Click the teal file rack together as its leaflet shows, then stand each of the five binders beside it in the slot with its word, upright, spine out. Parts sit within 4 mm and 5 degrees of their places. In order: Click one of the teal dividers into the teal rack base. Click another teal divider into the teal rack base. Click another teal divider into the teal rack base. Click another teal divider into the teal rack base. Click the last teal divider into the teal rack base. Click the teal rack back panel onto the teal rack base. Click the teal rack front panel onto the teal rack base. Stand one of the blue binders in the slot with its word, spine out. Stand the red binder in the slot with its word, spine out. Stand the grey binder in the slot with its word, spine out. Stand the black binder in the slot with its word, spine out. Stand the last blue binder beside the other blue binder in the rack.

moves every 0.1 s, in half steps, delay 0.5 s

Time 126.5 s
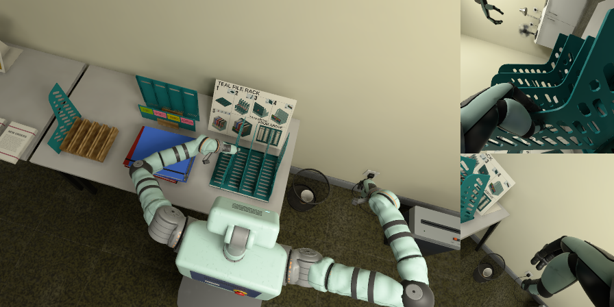C564 R642785348501600500527500596027t512520605i518559605m503559605e634723254 L522836416528587540404522519000t507467603i517459605m505456606e425793369

hold
hold
hold
L498498499502500499500
L498500501506500498500
L499502502507498496500
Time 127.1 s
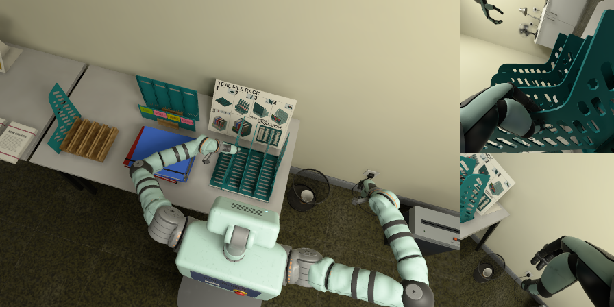C564 R642785348501600500527500596027t512520605i518559605m503559605e634723254 L522837417528587540404522519000t507467603i517459605m504456606e425794369

L501504504509498495500
L501506504511498495500
L500506506511498495500
L500510506511498495500
L499512504512498497500
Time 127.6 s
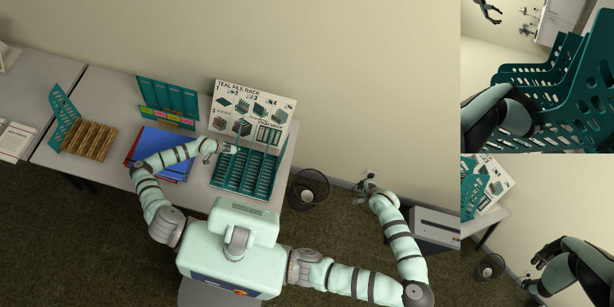C564 R642785348500600500527500596027t512520605i518559605m503559605e634723254 L522837417529585543405523519000t507467603i517459605m504456606e425795368

L498516499510498497500
L497520497508498498500
L495524497506500498500
L496528499t509484494i500513494m500509496
L497528503
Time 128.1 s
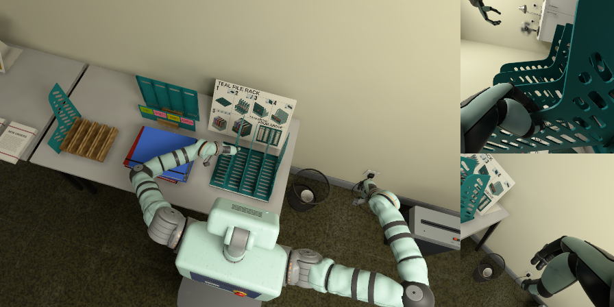C564 R642785347501600500527500596027t512520605i518559605m503559605e635723254 L522838418532579552405525520000t506467603i517459605m504456606e424798366

L498528509
hold
hold
hold
hold
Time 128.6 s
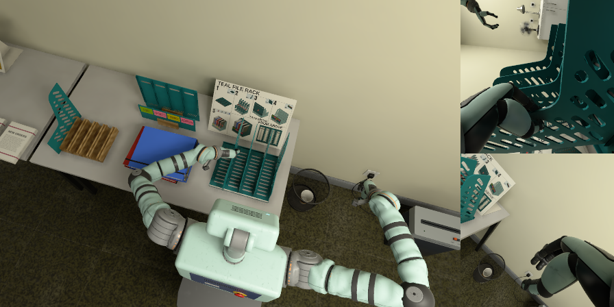C564 R642785347501600500527499596027t512520605i518559605m503559605e635723254 L522840416534575557406526521000t505465602i516458605m502455606e423801363

L500512506502498499500
L501512510504498499500
L502510514506500498500
L502510516508500498500
L502512514509498495500
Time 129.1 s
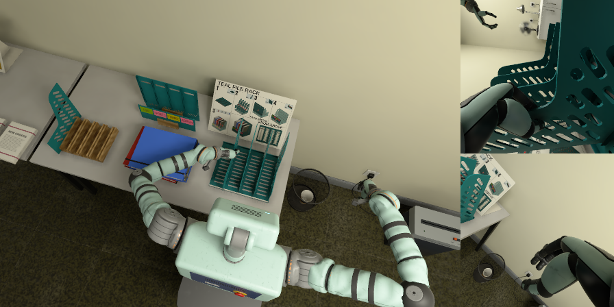C564 R642785347501600500527500596027t512520605i518559605m503559605e635723254 L522841417534575557406526521000t506466602i515459605m502455606e423802363

L499512513509498495500
L498516509510500497500
L497522503510500497500
L498526499506500498500e500512492
L499530498502500501500e503510495
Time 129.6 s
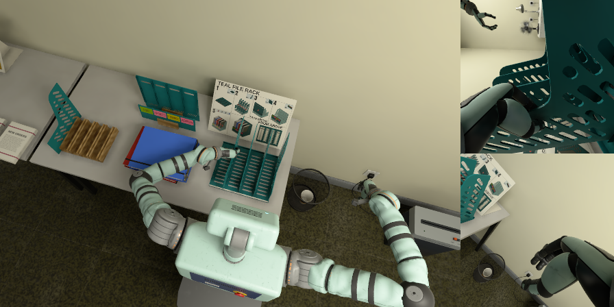C564 R642785347501600500527500596027t512520605i518559605m503559605e635723254 L522840419536569563407528522000t506466602i515459605m502455607e424804362

L499530502e506506498
L500526508498498501500e505502503
L500520508e505500505
Le505500505
hold
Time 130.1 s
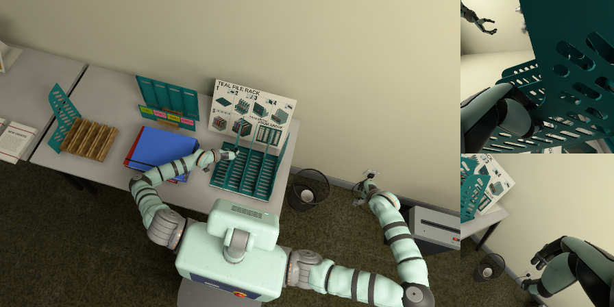C564 R642785347501600500527499596027t512520605i518559605m503559605e634724254 L522842418538563568407528525000t505466602i515459605m502455607e423807359

hold
L498514509
L498510509
L498504509
L497498505
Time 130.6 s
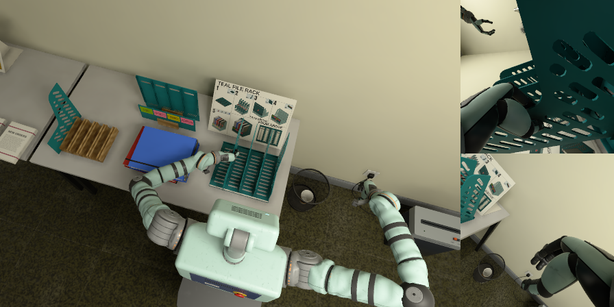C564 R642784347501600500527499596027t512520605i518559605m503559605e634724254 L522843417537562569407529524000t505465602i515459605m502455607e423807359

L499492502
L498488501
L498482499
L496480495
L498482492
L496484493500498500500t507484494m502508495
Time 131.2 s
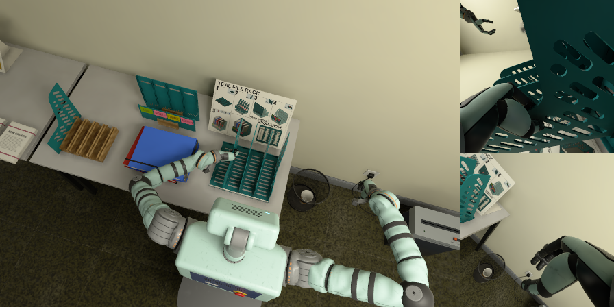C564 R642785348500600500527500596027t512520605i518559605m503559605e634724254 L521842418537563568407528524000t506466603i515459605m502455607e422807358

L495486495499496498500
L497490497499496498500
L498494499
L498496499
hold
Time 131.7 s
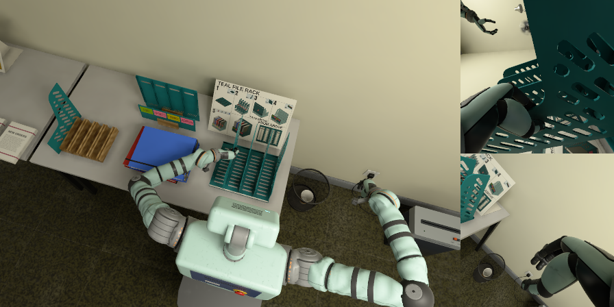C564 R642785348501600500527500596027t512520605i518559605m503559605e634723254 L521838418537563568407528524000t506467603i515459605m502455607e421807357

hold
L499498498499498498500
L501498498499498496500
L503498497498498492500
L503500497498496492500
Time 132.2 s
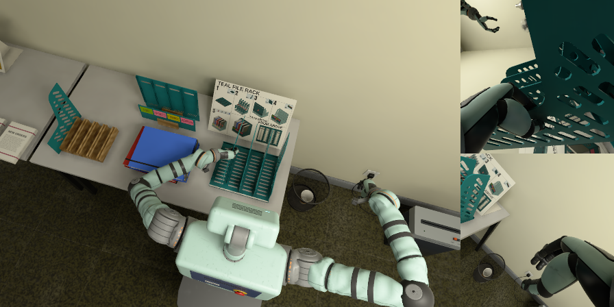C564 R642785348500600500527500596027t512520605i518559605m503559605e634723254 L521837417536563569407529521000t506466603i515460605m503455606e421809356

L503500497498496492500
L501498498498498494500t507483494i501511495
hold
hold
hold
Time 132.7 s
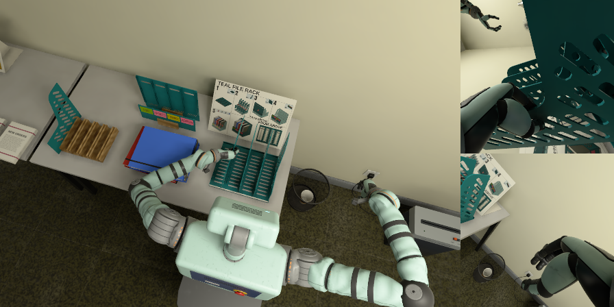C564 R642785348501600500527500596027t512520605i518559605m503559605e634723254 L521837417537563568408533519000t506466603i515460605m503455606e422811354

Lt509474487i500517491m501512494
Lt511467479i499523486m502515491
L498498499501500498500t511466479
L499500502m504516491
L500504506503498497500m503518490
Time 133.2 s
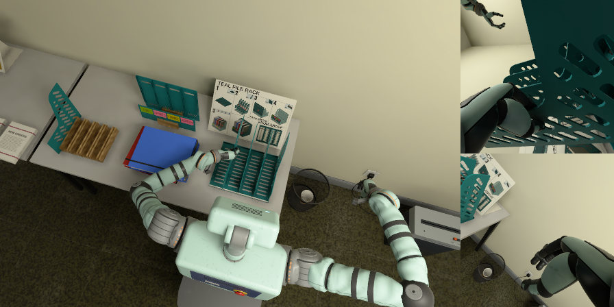C564 R642785348501600500527500596027t512520605i518559605m503559605e634723254 L522838417538563568408536518000t505466603i516460605m503455606e423812354

L500506508507498496500
L502504508t514468481i498518489m502519489
L501502504503500497500
Lt516469481i498515491m501520488
hold
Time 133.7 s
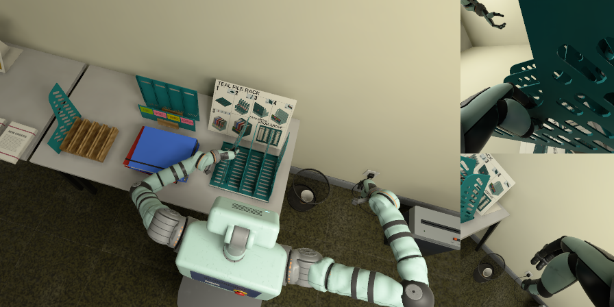C564 R642785348501600500527500596027t512520605i518559605m503559605e634723254 L522838418538562569409537518000t504464602i517463604m503454607e423813354

hold
Lt515472485i498512493m501517491
Lt515476488i499510495m500515492
Lt515478490i499508496
Lt515480491i499507496m500515492
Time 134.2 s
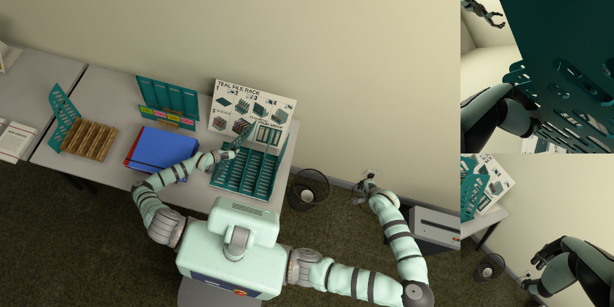C564 R642785348500600500527500596027t512520605i518559605m503559605e634723254 L522840420539558571410539519000t502463601i517465603m503454607e424812354

Lt514481492i499507497m498516491
Lt513481492i499506497
Lt513482492
L502498499502498499500t513482493m498514492
L504500499504494499500i501507497
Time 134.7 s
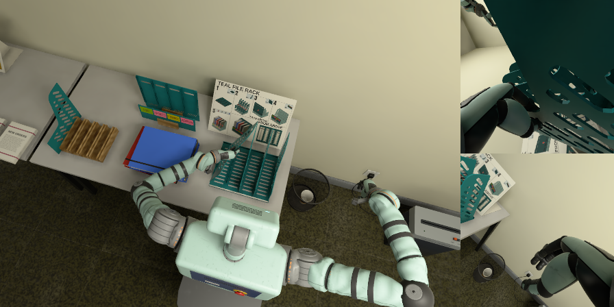C564 R642785348501600500527500596027t512520605i518559605m503559605e634723254 L522839420539558571410539519000t504464602i517464603m507454607e424812354

L506502498506490498500t515482492
L506502500508488498500i501504498m497514491
L506504500508486498500
L508508498507486496500m498514492
L508506500507486496500i500508497m501511495
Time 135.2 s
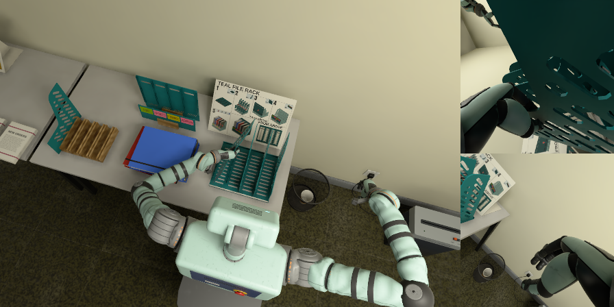C564 R642785348501600500527500596027t512520605i518559605m503559605e634723254 L523840420539557572410539518000t504465602i515463604m507455607e425815352

L508504500508486498500t513481492i500512495m502507496
L504506499508490498500
L501510498506494498500t511481492m500509495
L499510498504498499500
L495512497504500499500e506504490
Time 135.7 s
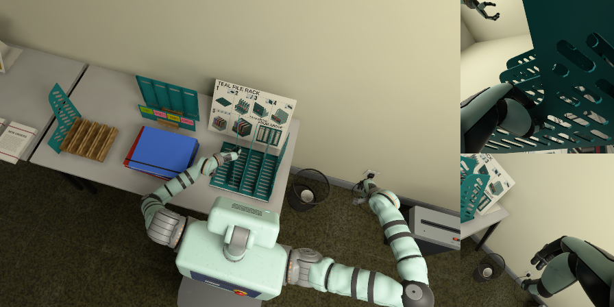C564 R642785348501600500527500596027t512520605i518559605m503559605e634723254 L525841420531552580409540510000t507466603i516458605m501456606e435828341

L495516495504500499500e502504491
L496518495e496502495
L498520492e496502495
L497522488t509484494i502514494e497504490
L497522488e497504490
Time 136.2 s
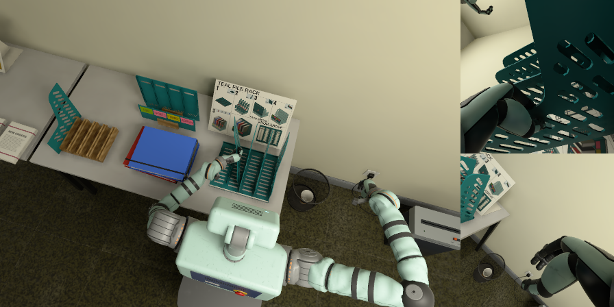C564 R642785348500600500527500596027t512520605i518559605m503559605e634723254 L526843420527546584409541507000t507466603i514458605m502456606e440831336

L497520490e500504492
L500516492e500502494
L500516492e499502496
L501508496e499500498
hold
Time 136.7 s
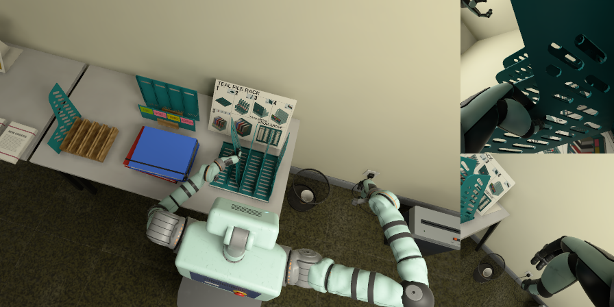C564 R642785348501600500527500596027t512520605i518559605m503559605e635724254 L525845419527544585409542507000t505466602i515458605m502455606e439832334

hold
hold
L499506496
L499502496500500500500
L499500496
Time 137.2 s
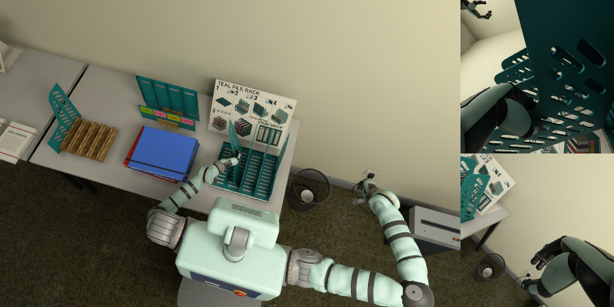C564 R642785348501600500527500596027t512520605i518559605m503559605e634724254 L524847418527544585409542507000t504466602i518458605m502456606e439832333

L499498498t508487496i499510496m501507497
Lt502496499i500504499m501502499
Lt499500500i500499500m500499500
Lt500501500m500498500
Lt501501500i500497501m499498500
L499498498t501502500i500494501m500497500
Lt503505500i500491500m500493500
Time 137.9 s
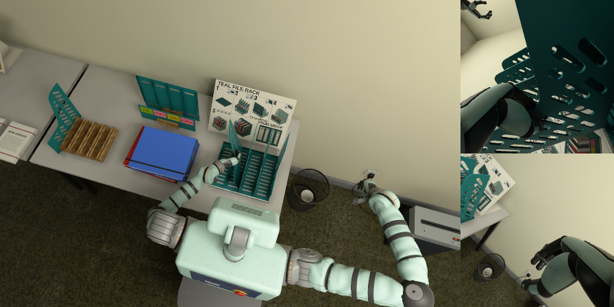C564 R642785348500600500527500596027t512520605i518559605m503559605e634724254 L524847418527544586409542507000t504467603i518458605m502456606e439832333

Lt506511501i500486499m501489499
Lt507510501
Lt506507501i500492499m501495499
hold
Lt502501500
Lt502500500
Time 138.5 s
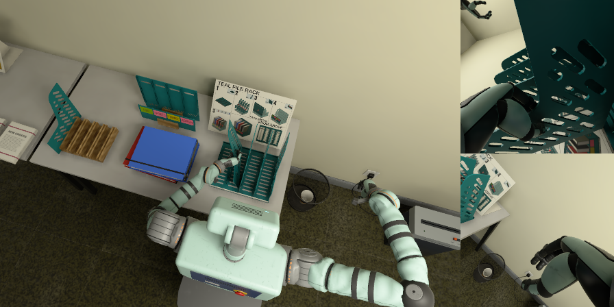C564 R642785348500600500527500596027t512520605i518559605m503559605e634723254 L524847418527544585409542507012t506474603i518451606m502448606e439832333

L499494498499502502500
L499490498495504504500
L499486498489506505500
L500484500485508506500
L498484501486510508500
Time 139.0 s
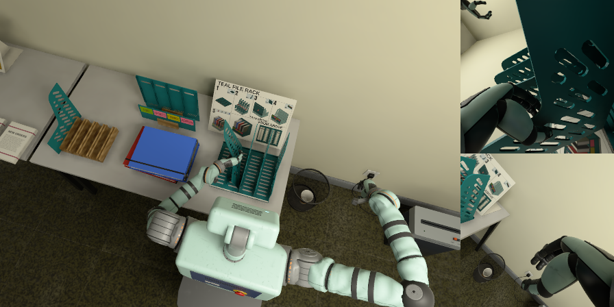C564 R642785348501600500527500596027t512520605i518559605m503559605e634723254 L524847418527544585409542507026t511481604i518443605m503443605e439832333

L498486499486510508500
L499486498485510506500
L502486499485510506500m500501500
L502486499486510508500
L502484499486510508500
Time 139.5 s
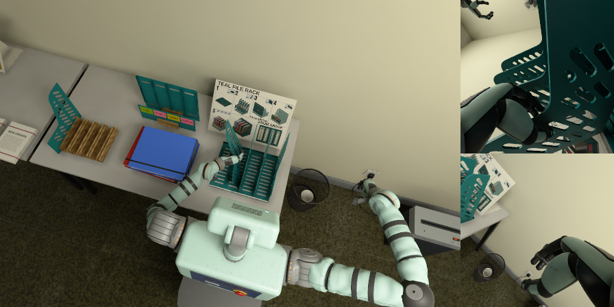C564 R642785348500600500527500596027t512520605i518559605m503559605e634723254 L525845418530554579408537509026t513481604i518443605m503443605e437830337

L500482500486510508500
L499484498486510508500
L499486498483510507500
L498486501485508506500
L500486500489508505500
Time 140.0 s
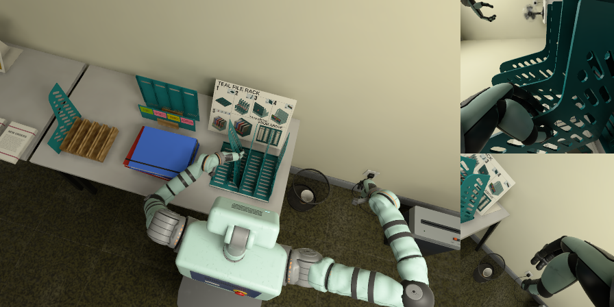C564 R642785348500600500527500596027t512520605i518559605m503559605e634723254 L526842418532567567406532513025t513481604i518443605m503444605e434824346

L499490498491506505500
hold
hold
hold
L498496501
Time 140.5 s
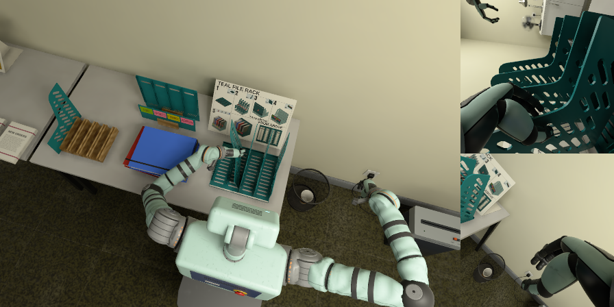C564 R642785348501600500527500596027t512520605i518559605m503559605e634723254 L526839418532577555405527517025t513481604i518443605m503444605e433817355

L499496502t500498500i500501500m500502500
L498496501t500495500i500503500m500505500
hold
Lt500496500i500503500m500505500
Lt500496500i500503500m500505500
Li500503500m500505500
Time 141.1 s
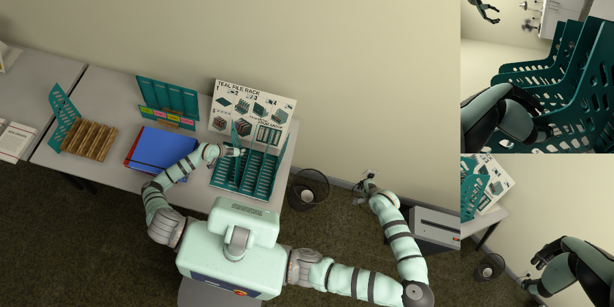C564 R642785348501600500527500596027t512520605i518559605m503559605e634723254 L526839418532579553405527518025t513481604i518443605m503444605e433816356

Lt500496500i500503500m500505500
Lt500496500i500503500m500505500
Lt500496500i500503500m500505500
Lt500496500i500504500
Lt500496500
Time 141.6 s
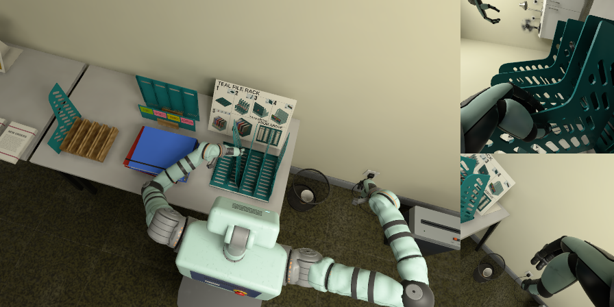C564 R642785348500600500527500596027t512520605i518559605m503559605e634723254 L526839418532579553405527518012t513475604i518448605m503452605e433816356

Lt500501500i500504500m500501500
Li500504501
L498492501i500504501
L500486500t500496499i500502499m500502499
L500478500t501488497i500505497m500504498
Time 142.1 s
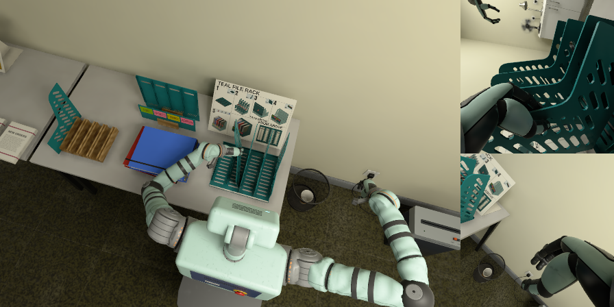C564 R642785348500600500527500596027t512520605i518559605m503559605e634723254 L526839418532579553405527518003t513470605i518452605m503457606e433816356

L498472501500502500500t501482493i499508495m501506496
L496472501497504503500t501481493i499510495m501507496
L495476504496508507500t501483493m501508496
L494484508493512510500
L493488510491512513500
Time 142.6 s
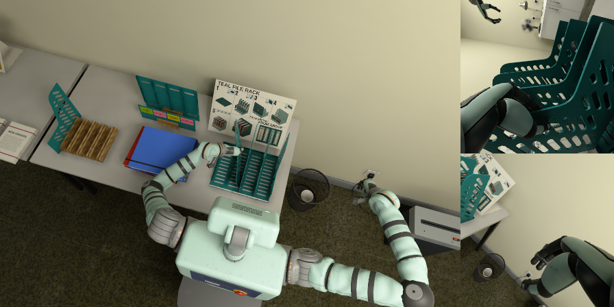C564 R642785348500600500527500596027t512520605i518559605m503559605e634723254 L526836418532579553405527517000t513470604i518457605m503458606e433816357

L490488509491514513500
L491488507491514513500
L494488508491514513500
L494488508491512511500
L496494507492508508500
